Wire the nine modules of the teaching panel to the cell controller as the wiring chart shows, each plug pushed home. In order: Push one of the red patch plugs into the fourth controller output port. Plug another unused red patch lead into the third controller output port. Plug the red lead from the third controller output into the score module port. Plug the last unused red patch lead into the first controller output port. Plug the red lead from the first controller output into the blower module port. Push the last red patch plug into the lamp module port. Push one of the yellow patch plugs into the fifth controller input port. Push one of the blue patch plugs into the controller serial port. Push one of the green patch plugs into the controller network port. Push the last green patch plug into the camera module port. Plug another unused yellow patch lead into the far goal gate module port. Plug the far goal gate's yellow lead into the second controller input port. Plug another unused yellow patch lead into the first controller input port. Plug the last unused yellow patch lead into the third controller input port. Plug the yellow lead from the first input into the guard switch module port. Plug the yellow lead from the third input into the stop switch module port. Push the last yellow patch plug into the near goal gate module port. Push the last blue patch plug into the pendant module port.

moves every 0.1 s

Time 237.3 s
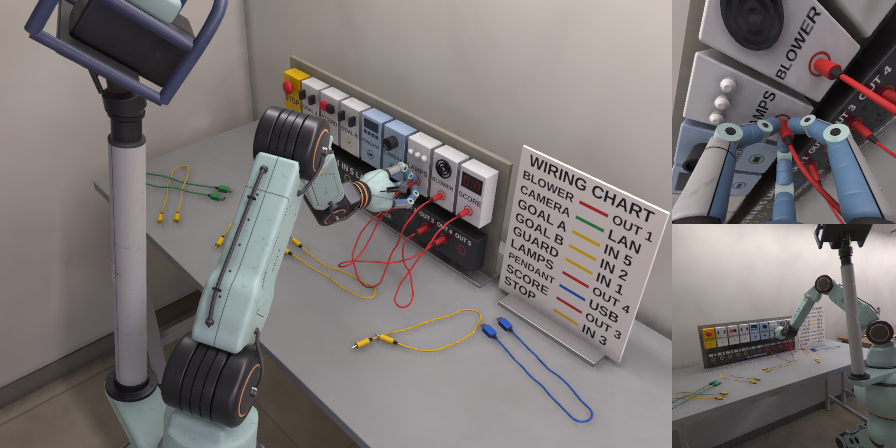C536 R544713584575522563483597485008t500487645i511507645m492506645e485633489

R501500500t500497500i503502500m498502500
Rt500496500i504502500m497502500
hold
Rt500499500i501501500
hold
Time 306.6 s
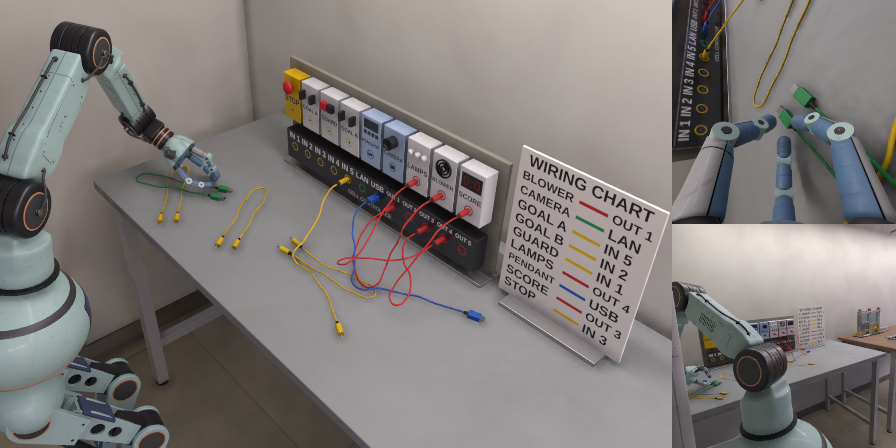C536 R417749649576559474444581519022t500481647i516509646m483510646e363643613

R516506498
R515508498
R509508498
R503509499
R501509500
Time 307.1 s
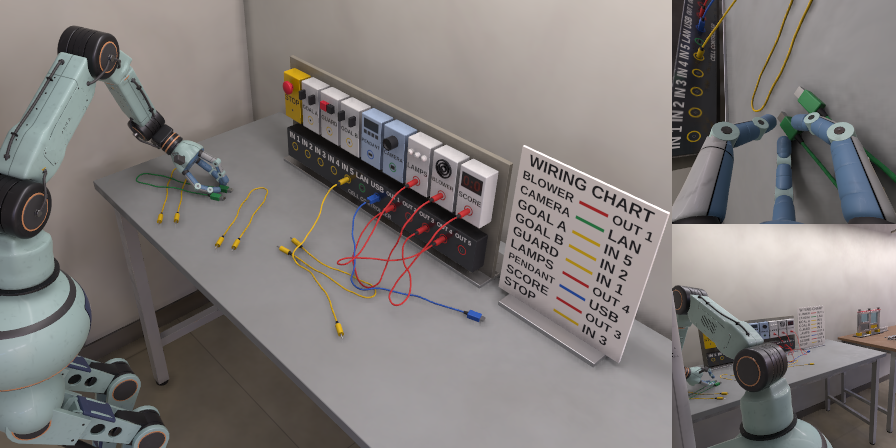C536 R423753648576559474444581519021t500481647i516508646m483510646e366646614

R500509500
R500508500
Ri501504501
R501505499
Rm499507502
Ri502507503m498507503
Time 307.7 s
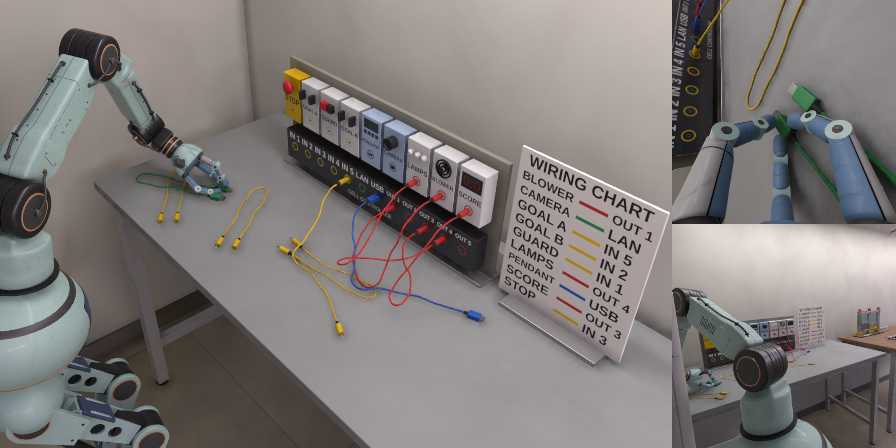C536 R422755648577559474444581519018t500481647i516504645m484504645e366648615

Ri502508503m498508503
Ri502509503m498509503
Rt500501499i500508502m499508502
Rt500505498i495503499m504503499
Rt500508497i491500497m508500497
Rt500509497i489499496m511499496
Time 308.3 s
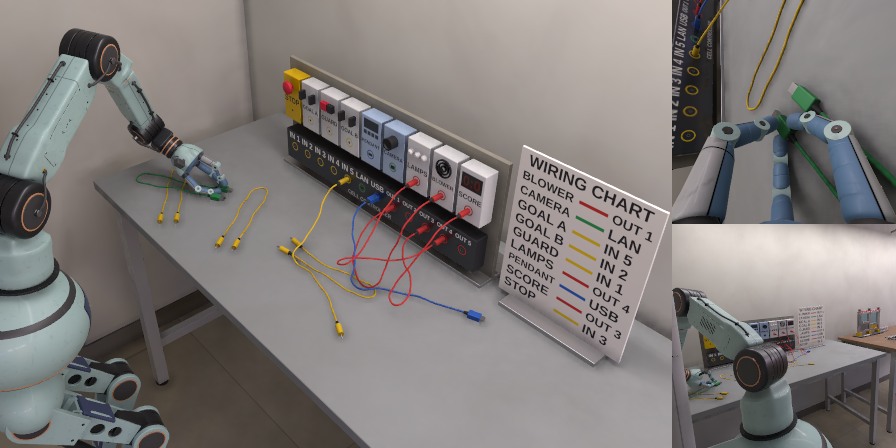C536 R422756648577559474444581519014t500485645i515503645m485503644e367648615

hold
Ri490500497m510500497
hold
Rm510500497
hold
Ri491501497m509501497
Rt500502499m508501498
R501501499t500501499i493502498m507502498
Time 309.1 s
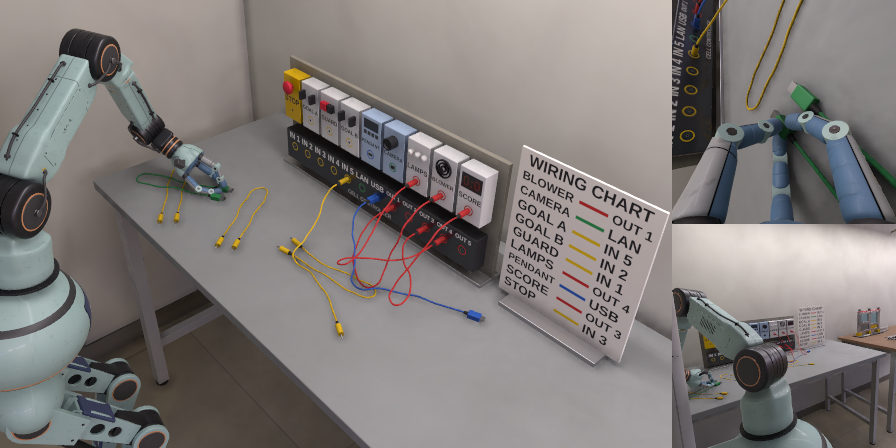C536 R422756648576559474444581519010t500489644i514502645m486502644e367648615

R501496499t500501500m507502499
R503488499499500501500
R508480496499499504500i493501498
R514477492500497507500t500494503i500504502m501504501
R522481489501495510500i500505502
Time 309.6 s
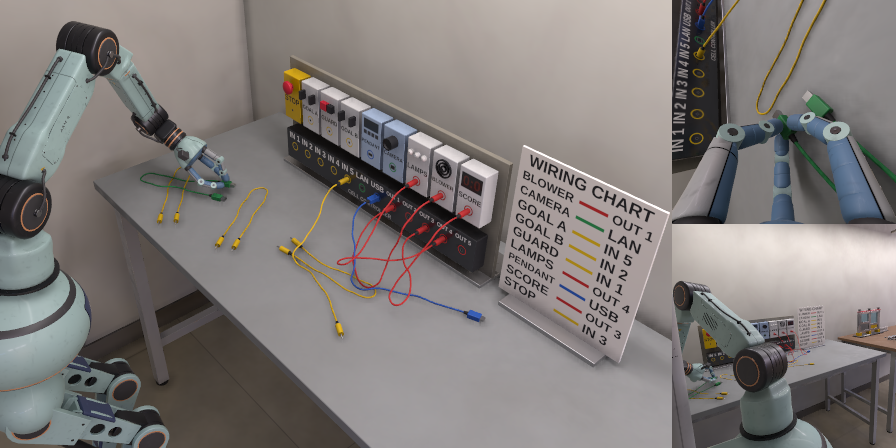C536 R426749646573563475439578517012t500489645i514505646m485506646e368641609

R529484486501493512500t500495502m502504501
R533486485502491512500i498503500
R535486484503490511500
R535486482503489510500m503500499
R536486481504488508500i498500499
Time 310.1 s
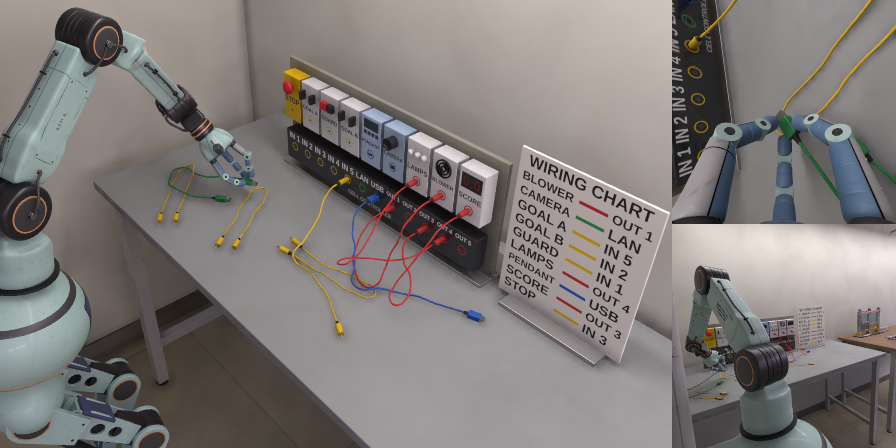C536 R443741638561578490422562508019t500484647i515510648m485510648e377629592

R534487481504488506500i497499499m504499498
R534487482504488504500
R535488482505487503500i497498499m504498498
R534491480505486501500i497498498
R533493480504487499500i496497498
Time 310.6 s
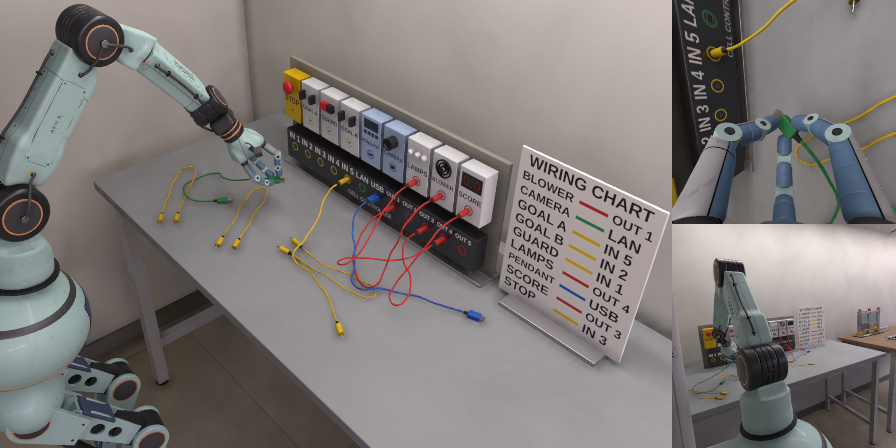C536 R462735629555583510418556493018t500484647i515510648m485509647e382623578

R533494479504487498500m504499498
R532493479504487496500i496498498m504499498
R533493478504486494500
R530495480503488494500m504499498
R527496483502489494500
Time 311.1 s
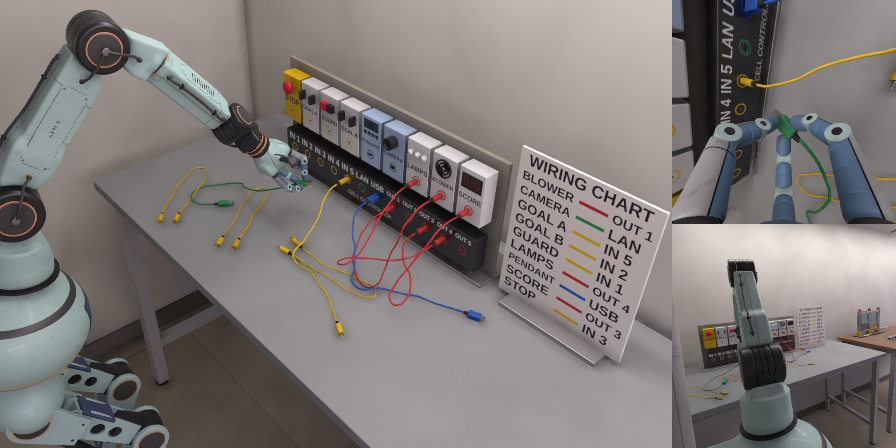C536 R479732618556577530426563477017t500484647i515508647m485508647e389623570

R527498485502490493500i496499498
R530504486503489491500
R534510487503487489500
R535515488502487489500i495499499
R534516490502488489500m505500499
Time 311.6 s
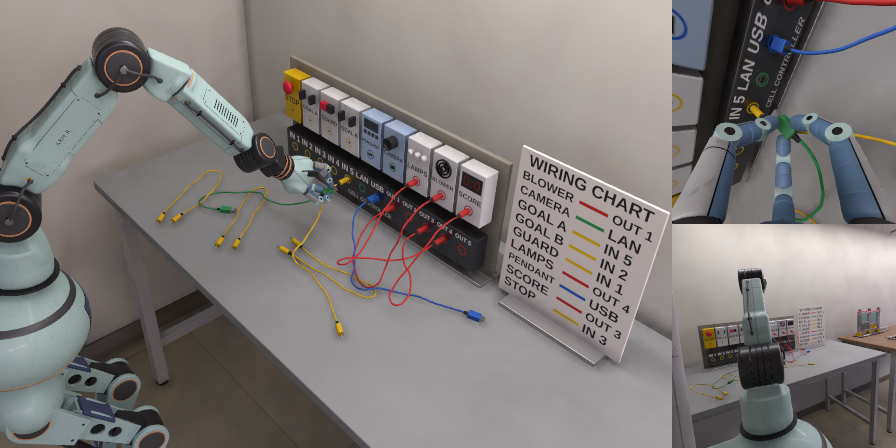C536 R496735611560566546444575465017t500484647i515508646m485508646e401631565

R530512498501491491500
R525507507501495495500
R519504510i495499498
R513502509500500499500
R507500505m506500498
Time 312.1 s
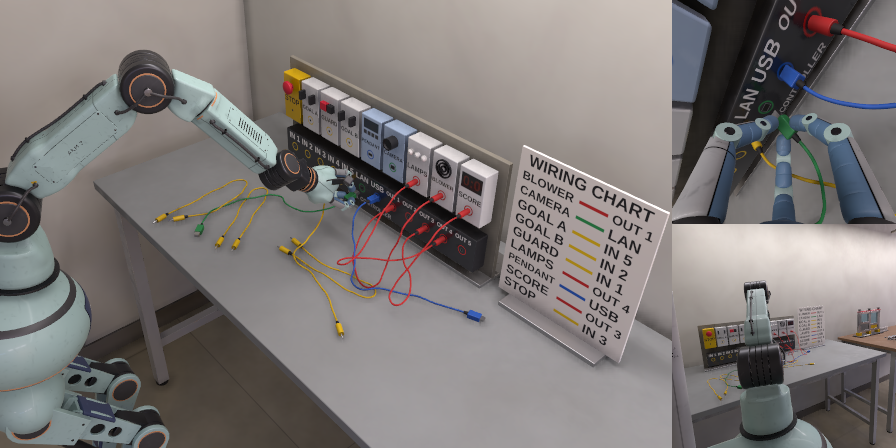C536 R509739613560560552454580461017t500484647i514508647m485508647e410641565

R502499502
hold
hold
Ri494500498
hold
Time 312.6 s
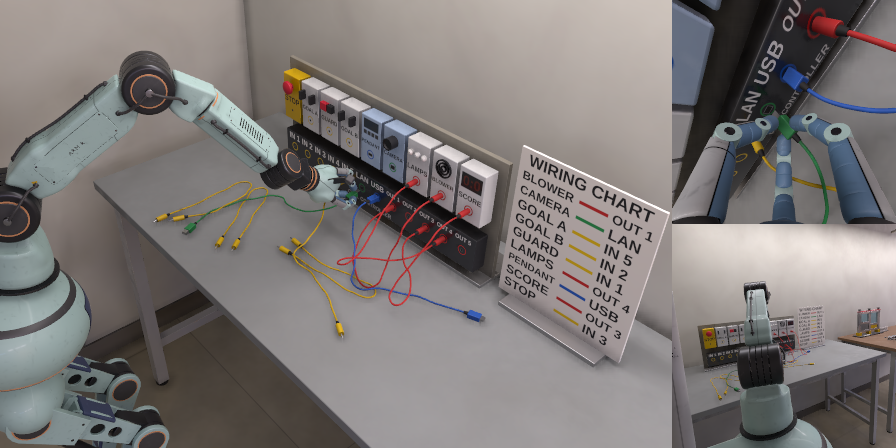C536 R509739614561560552454580461017t500484647i514508647m485508647e410642565

Rt500501499i496499498m505499498
Rt500504498i494497497m507497497
Rt500507497i490494495m510494495
Rt500508497i488494494m512493494
Rm512495494
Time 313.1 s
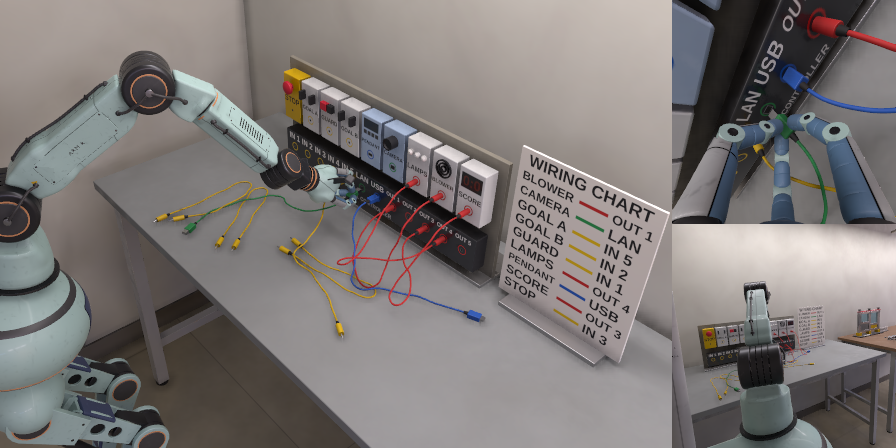C536 R509739614561560552454580461010t500491644i514505646m486504646e410642565

hold
hold
R500500500499500501500t500501499
R501499501498499502500i488497494
R501498502497498503500
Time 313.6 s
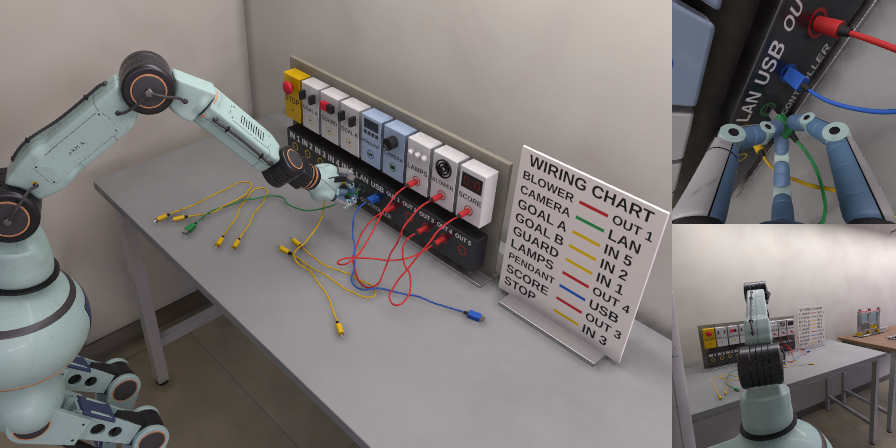C536 R509739614559562551453578459009t500492643i514504646m486504646e410642565

R502498503495498504500
R502497504494498505500i488497495
R503496503494498505500
R503496503494497505500
R503497502494498505500
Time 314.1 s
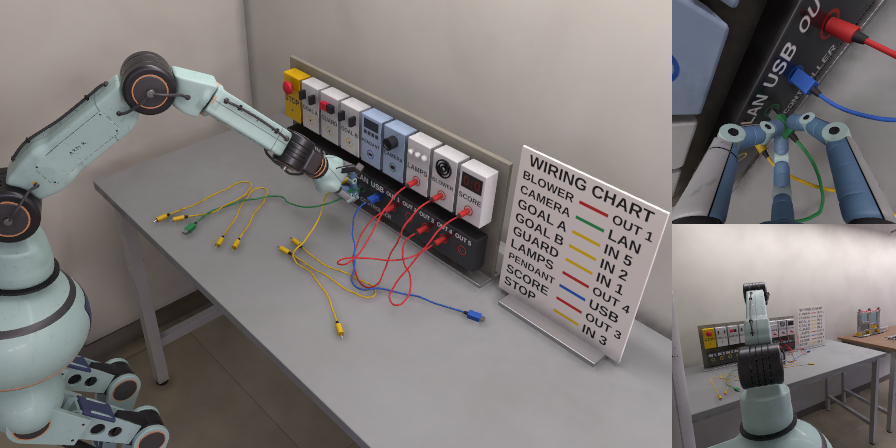C536 R511737616551573546448569449009t500492643i514504646m486504646e410642566

R503498502495498505500t500501500
R502498501495499504500m513498494
R502498500496499503500
R502498501497499502500
hold
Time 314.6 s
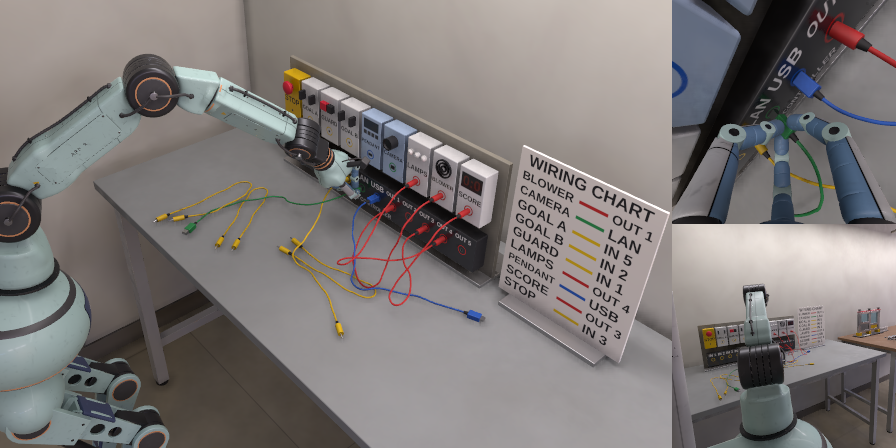C536 R511736616545579542446561443009t500492644i514504646m486504646e411644567

Ri488498495
Rm512498495
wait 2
R500502501
R500504503t500499500m512499495
R500504504
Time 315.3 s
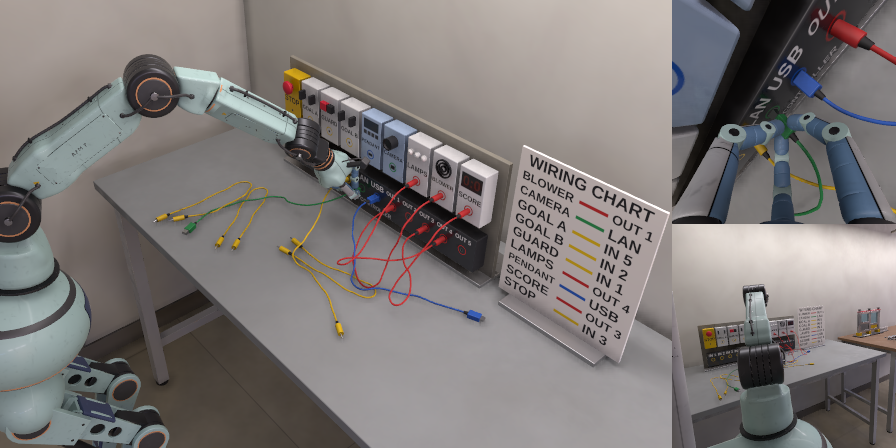C536 R511737617545579542446562443009t500492644i514505646m486505646e411645567

R500503503i488498495
R501502502i488498494m513498494
R503501502t500501500
Ri487497494
hold
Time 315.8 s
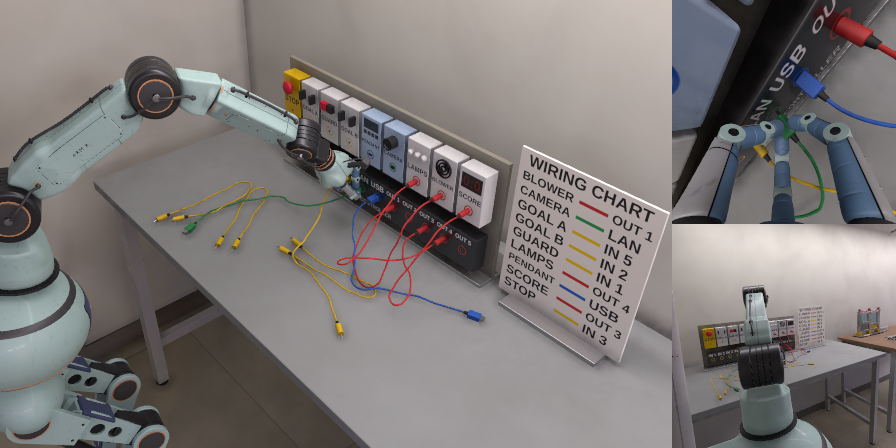C536 R512738617545579542446562443009t500492643i514506646m486505646e412645568

hold
R501501502t500502499i485494492m516496492
R502502502i484494492
R502502502
hold
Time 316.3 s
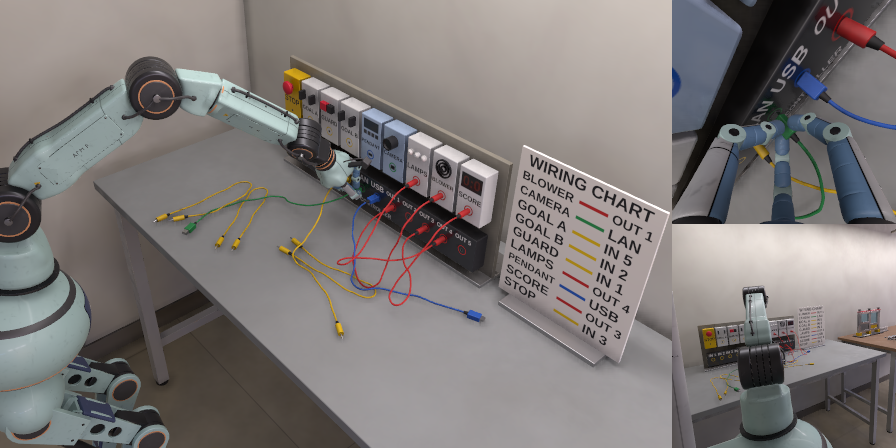C536 R512738618545579542446562443009t500492643i514506646m486505646e412646568

R502501502i483494491m517495491
Rt500502499
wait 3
R502501502
hold
R502501502
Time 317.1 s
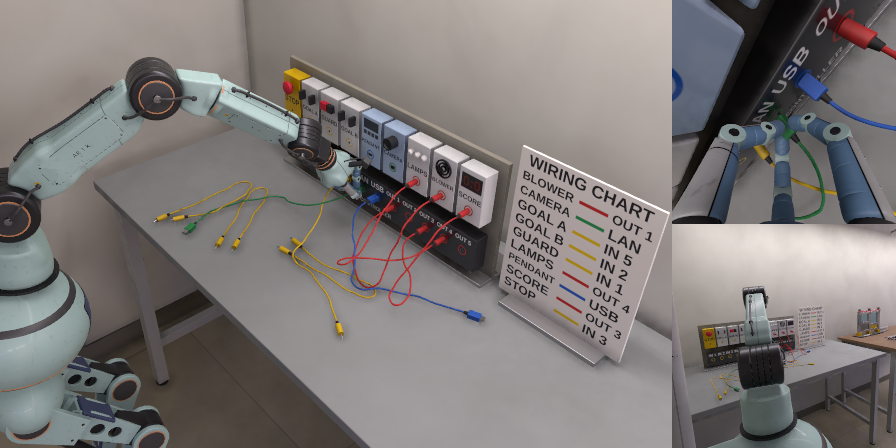C536 R513737618545579542446562443008t500493643i514506646m486505646e412646568

R503501502
R503502503
hold
Rt500501500m517495491
hold
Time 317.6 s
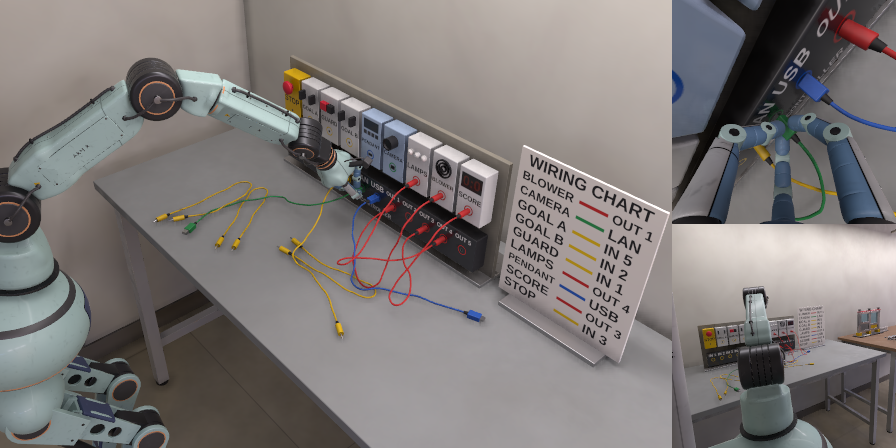C536 R513738618545579542446562443008t500493643i513506646m486506646e412647568

hold
R501502501
R500502501i487495494m513496494
R500502500t500501500i495498498m505499498
R499502500501500500500t500499500i501501500m499501500
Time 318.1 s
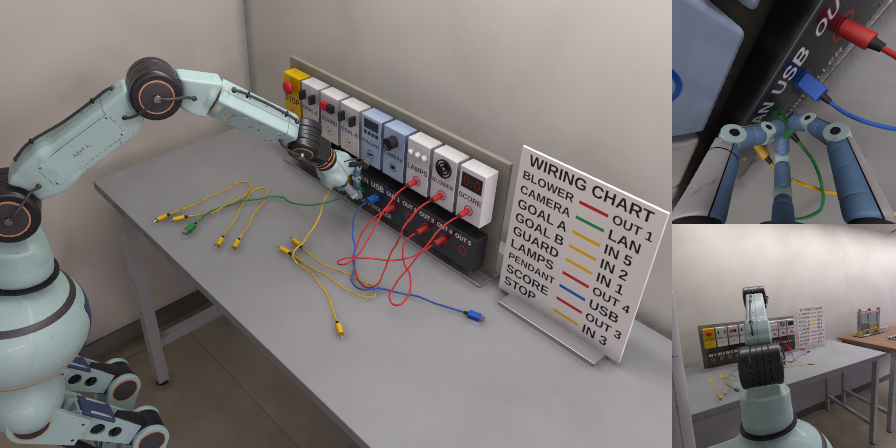C536 R513738618546579542446562443009t500492643i514506646m486505646e412646568

R498503500504500496500t500497500i503502500m497502500
R496503499508501493500t500500499i499500500m501500500
R495503496509501492500t500498500i500501500m499501500
R496504496509501491500t500492501i504504500m496503500
R496504497509501491500t500488503i505506500m495505500
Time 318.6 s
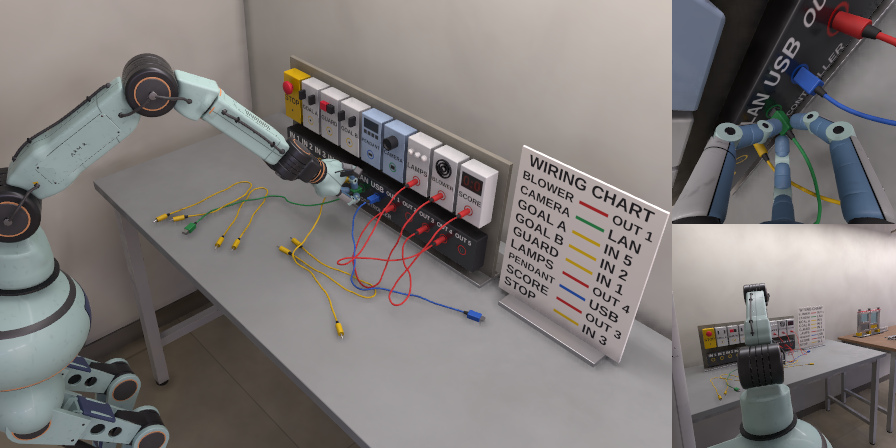C536 R511739617556565552454576454018t500487644i517508646m483508646e411643566

R496503497510501490500t500486503i505506500
R496502496511502489500t500492502i502502500m498503500
R497503496511502489500t500497501
R497503496510502489500i499499500
R497503496510502489500
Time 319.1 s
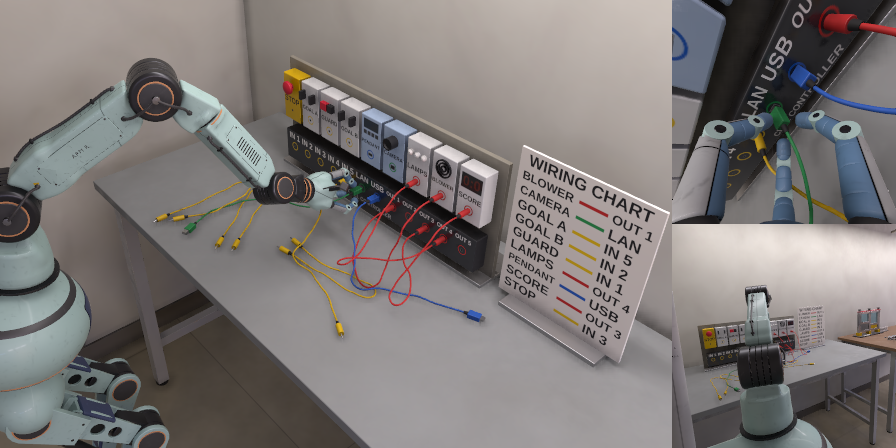C536 R509740615568542560469591471030t500477646i520511646m480511646e413645565

R497504496511502489500
R497504497511501489500
R497503498509501491500
R498502499505501495500
hold
